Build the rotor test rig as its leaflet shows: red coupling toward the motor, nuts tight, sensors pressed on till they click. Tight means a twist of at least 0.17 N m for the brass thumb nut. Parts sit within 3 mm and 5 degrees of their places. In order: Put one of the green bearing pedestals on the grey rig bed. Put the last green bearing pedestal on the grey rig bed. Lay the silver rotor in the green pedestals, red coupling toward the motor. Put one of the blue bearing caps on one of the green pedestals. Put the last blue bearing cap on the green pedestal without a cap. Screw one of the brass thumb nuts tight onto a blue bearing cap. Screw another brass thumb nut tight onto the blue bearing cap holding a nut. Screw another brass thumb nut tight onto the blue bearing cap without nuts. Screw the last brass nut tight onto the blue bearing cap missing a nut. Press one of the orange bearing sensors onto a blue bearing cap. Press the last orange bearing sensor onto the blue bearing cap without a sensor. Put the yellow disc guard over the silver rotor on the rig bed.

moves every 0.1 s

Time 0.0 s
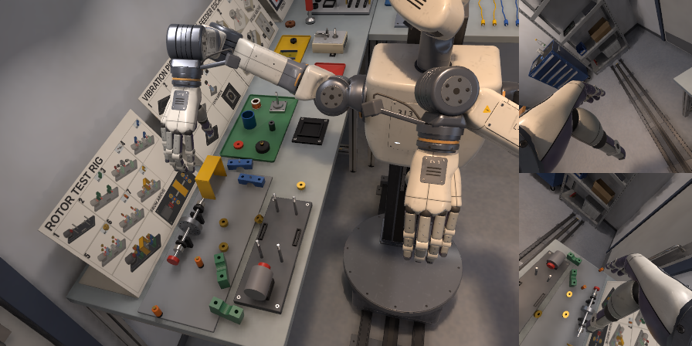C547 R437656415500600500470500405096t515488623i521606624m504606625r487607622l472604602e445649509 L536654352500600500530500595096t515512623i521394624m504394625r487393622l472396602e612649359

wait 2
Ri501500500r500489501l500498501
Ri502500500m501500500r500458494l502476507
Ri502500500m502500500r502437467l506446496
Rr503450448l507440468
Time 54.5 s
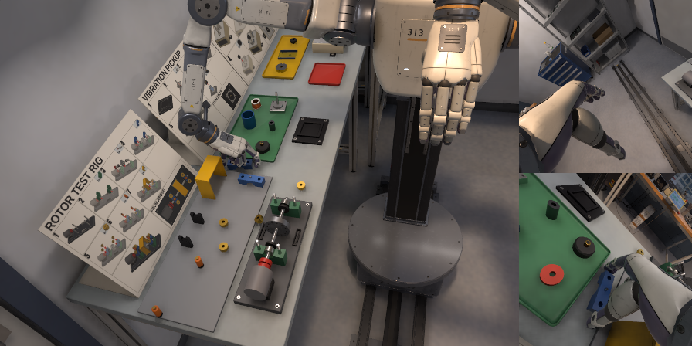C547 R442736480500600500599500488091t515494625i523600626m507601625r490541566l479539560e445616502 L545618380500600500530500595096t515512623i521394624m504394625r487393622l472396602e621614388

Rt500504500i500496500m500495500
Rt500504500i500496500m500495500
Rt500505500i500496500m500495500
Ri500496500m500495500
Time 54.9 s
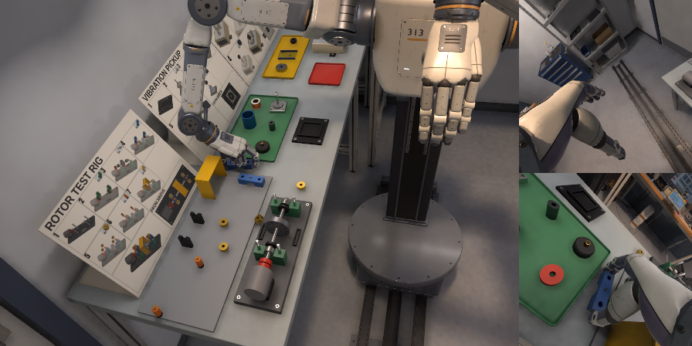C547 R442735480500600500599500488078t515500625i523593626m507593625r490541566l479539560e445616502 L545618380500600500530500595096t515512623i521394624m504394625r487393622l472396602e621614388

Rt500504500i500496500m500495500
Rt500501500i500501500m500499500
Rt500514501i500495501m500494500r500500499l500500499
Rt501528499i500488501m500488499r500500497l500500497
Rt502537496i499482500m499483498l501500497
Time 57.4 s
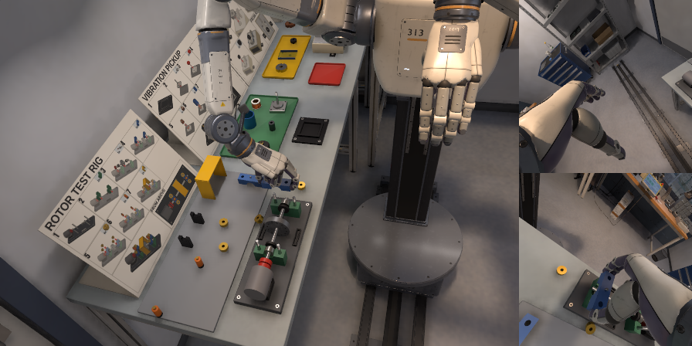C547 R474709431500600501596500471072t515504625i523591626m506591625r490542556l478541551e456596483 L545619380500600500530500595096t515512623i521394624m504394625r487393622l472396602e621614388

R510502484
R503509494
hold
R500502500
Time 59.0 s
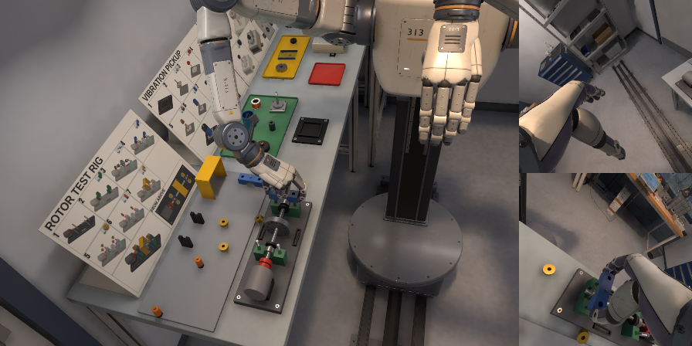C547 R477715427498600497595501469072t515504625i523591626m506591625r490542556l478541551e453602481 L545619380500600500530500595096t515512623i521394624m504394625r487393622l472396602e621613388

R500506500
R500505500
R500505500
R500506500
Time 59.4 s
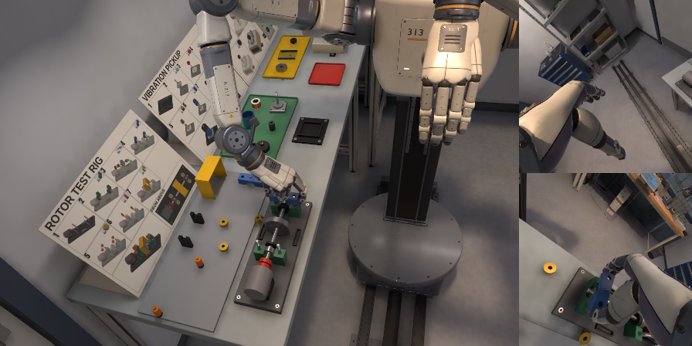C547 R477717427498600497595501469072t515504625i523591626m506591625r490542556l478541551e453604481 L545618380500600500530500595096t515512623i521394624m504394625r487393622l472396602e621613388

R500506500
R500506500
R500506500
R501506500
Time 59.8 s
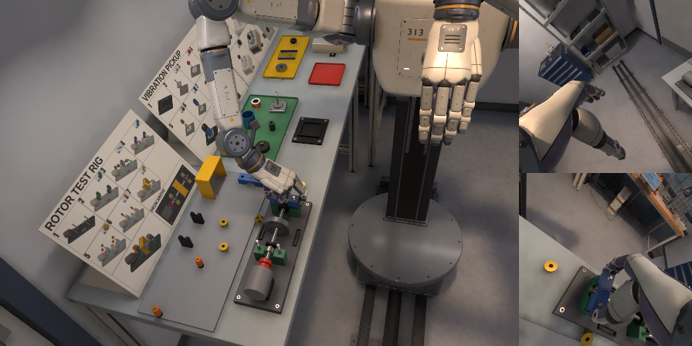C547 R477720427498600497595501469072t515504625i523591625m506591625r490542556l478541551e452606480 L545618380500600500530500595096t515512623i521394624m504394625r487393622l472396602e621613388

R500506500
R500506500
hold
hold
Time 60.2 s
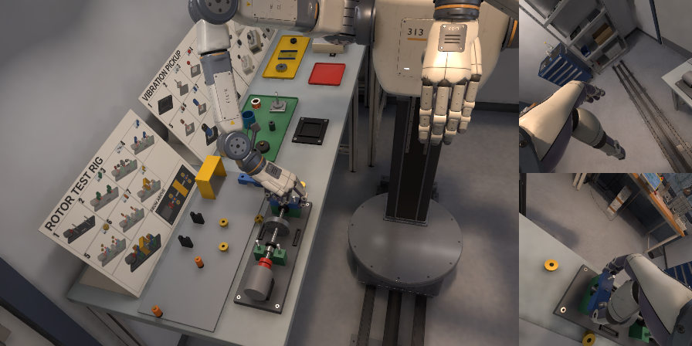C547 R477722427498600496595500469072t515503625i523590625m506590625r490542556l478541551e451607479 L545618381500600500530500595096t515512623i521394624m504394625r487393622l472396602e621613388

R500500500
hold
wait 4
Rt501518499i499492500m500491499
Rt499500500i500499500m500499500
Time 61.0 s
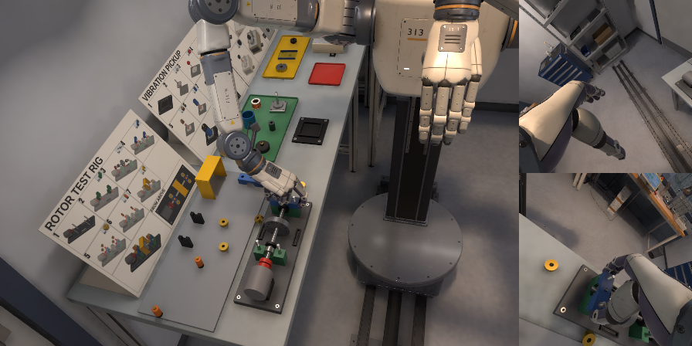C547 R477722427498600497595500469073t515503624i523591625m506591625r490542556l478541551e451607479 L545618380500600500530500595096t515512623i521394624m504394625r487393622l472396602e621613388

Rt500498500i500502500m500502500
Rt500496500i500504500m500504500
Rt500491500i500510500m500510500r500499502l500499501
Rt501489499i500511500m500514500r501497503l501498505
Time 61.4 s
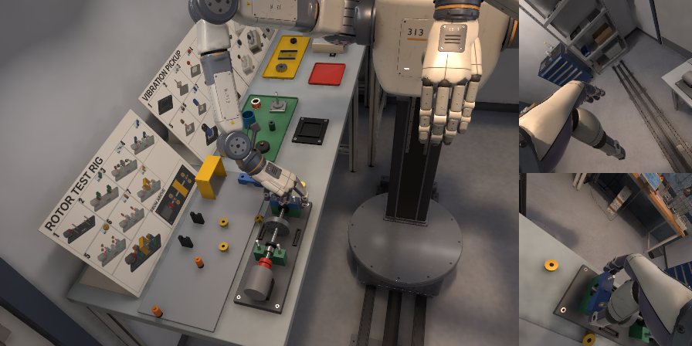C547 R477722427498600497595501469090t515494625i523599625m506598625r490541557l478541552e451607479 L545618381500600500530500595096t515512623i521394624m504394625r487393622l472396602e621613388

Rt501491499r500499506
Ri500503500r500500504
Rt500498499i500502499r500499503l500500502
Rr500500502l500500502
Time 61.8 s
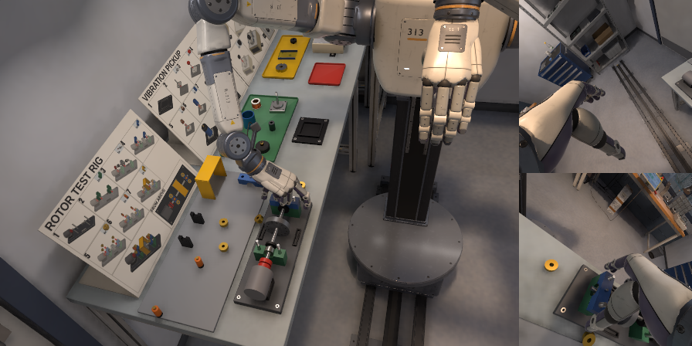C547 R477722427498600497595501469096t516488623i523602625m506606625r490540562l479539556e451607479 L545618380500600500530500595096t515512623i521394624m504394625r487393622l472396602e621613388

R499499499499500501500r500500502
R497498498498501501500r500500502l500500502
R494497498496503502500r500500502e501495505
R490496497494504504500r500500502l500500502e502492507
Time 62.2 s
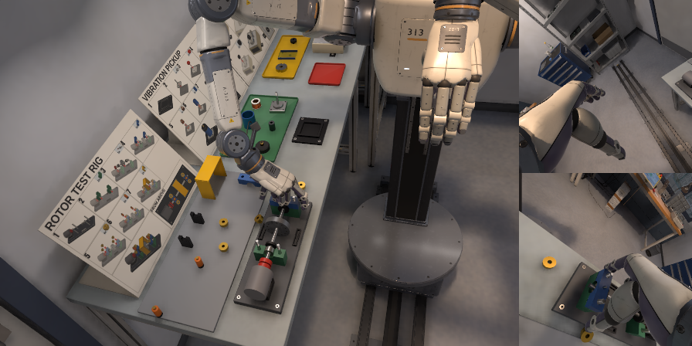C547 R475721426496600493594501467096t515488623i523601626m506606625r490540565l478539559e451606480 L545619380500600500530500595096t515512623i521394624m504394625r487393622l472396602e621614388

R486494497492505506500l501500501e502490510
R482492497490506507500i501505498e502489514
R476491498490507509500e502488517
R470491501490508512500e503487519
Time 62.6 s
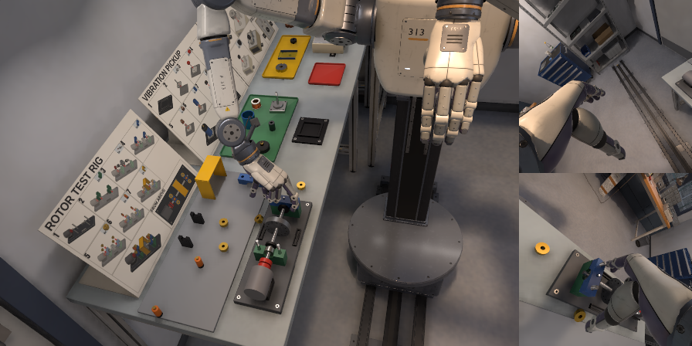C547 R467717425484597481591507458096t515488623i524606624m506607625r490540566l479539559e452602485 L545618380500600500530500595096t515512623i521394624m504394625r487393622l472396602e622614388

R464491505491510514500i500497501e504486522
R463490510492511516500e505485524
R461488517494512517500i500503499e505486528
R461489526497513518500e506487531
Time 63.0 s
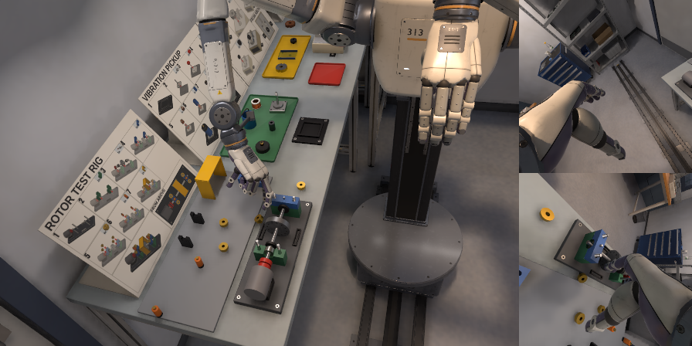C547 R451713430461589476580520444096t515488623i524603625m506607625r490540566l479539559e454596495 L545618380500600500530500595096t515512623i521394624m504394625r487393622l472396602e621613387

R461490535500514519500e506489534
R461492543504515519500e507490535
R463491549508515518500e508491535
R466489554513515517500e510493536
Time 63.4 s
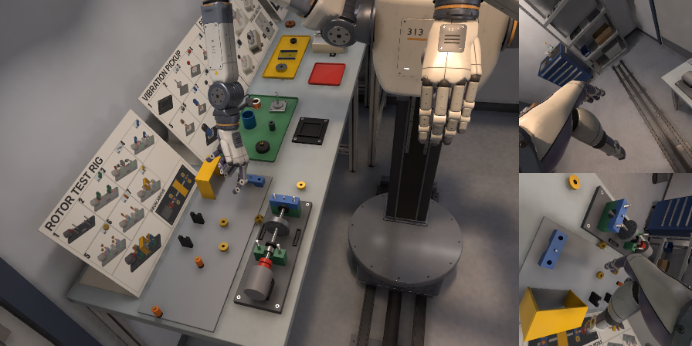C547 R435709448436577492559542432096t515488623i524604625m506607625r490540566l479539559e457592509 L545618381500600500530500595096t515512623i521394624m504394625r487393622l472396602e622613387

R470485556516515514500e511494537
R474482555518514510500e512495536
R479478552519513506500e513496535
R487475546518511501500e513498532
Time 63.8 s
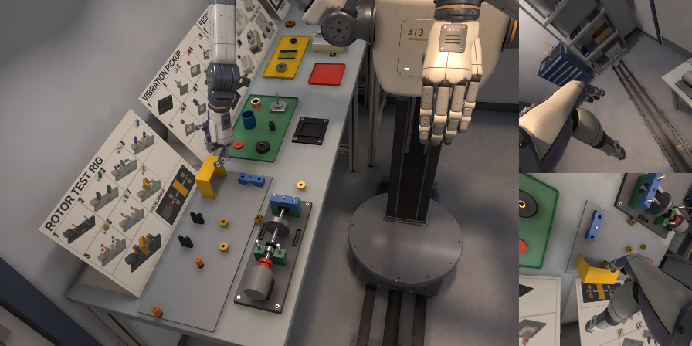C547 R425701471429567522541565436096t515488623i524604625m506607625r490540566l479539559e462591524 L545619381500600500530500595096t515512623i521394624m504394625r487393622l472396602e622614387

R494473540516510496500e513499531
R502472535514508491500e513501529
R510472529512505487500e513503528
R518471524509502483500e514504527
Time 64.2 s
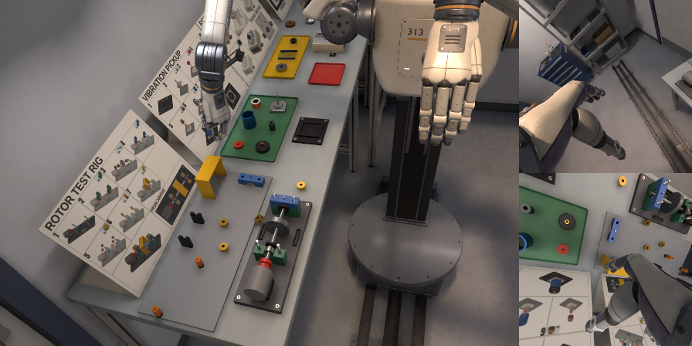C547 R428690485441570540545570444096t515488623i524604625m506607625r490540566l479539559e467591537 L545619380500600500530500595096t515512623i521394624m504394625r487393622l472396602e622614387

R523472517504499480500e513505526
R527472512500496477500
R529472508497493476500
R530472505495491477500
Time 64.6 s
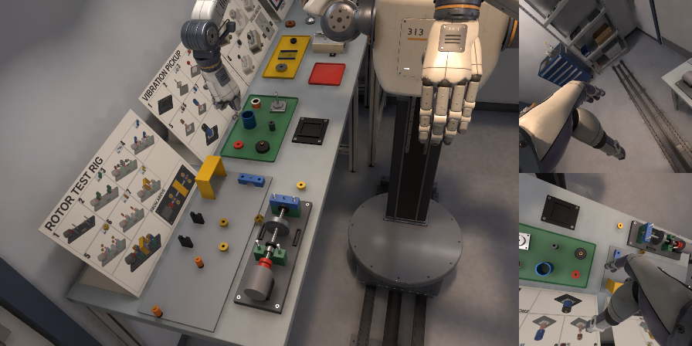C547 R441680490463586535569551448096t515488623i524604625m506607625r490540566l479539559e473594547 L545618381500600500530500595096t515512623i521394624m504394625r487393622l472396602e622613387

R529472502492490478500e509509518
R527472500490489480500e509508516
R525473500489489481500e508508515
R522474500488489484500e507508513
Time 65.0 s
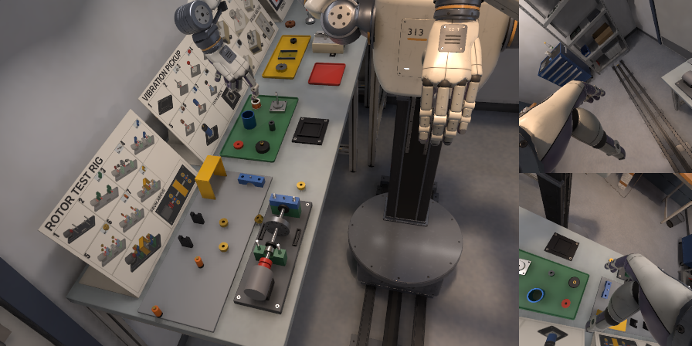C547 R453669489484597518587522456096t515488623i524604625m506607625r490540566l479539559e477597555 L545618380500600500530500595096t515512623i521394624m504394625r487393622l472396602e621614388

R518477500489490486500e505508511
R515480499490492488500e504507509
R512484499491493491500e503506507
R509488500493495494500e503504505
